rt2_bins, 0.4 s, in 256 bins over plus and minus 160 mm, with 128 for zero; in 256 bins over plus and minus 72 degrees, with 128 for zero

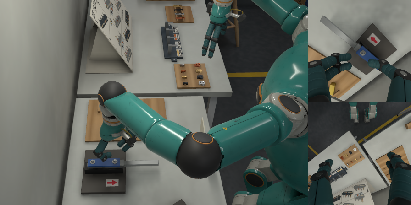R 368 -53 242, 0 0 -100, 0 100 0, 126, tips 0 -75 146, 12 74 147, -12 74 147. L 481 416 85, 0 0 -100, 36 93 0, 34, tips 0 26 129, 12 -25 131, -12 -25 130. Camera 79 996 971, 32 -65 -69, -88 -47 3

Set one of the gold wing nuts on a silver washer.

0 128 128 128 128 128 128 0 128 128 128 128 128 128 128 128 128 132 112 134 128 128 128 165 128 131 129 128 125 128 128 125 128
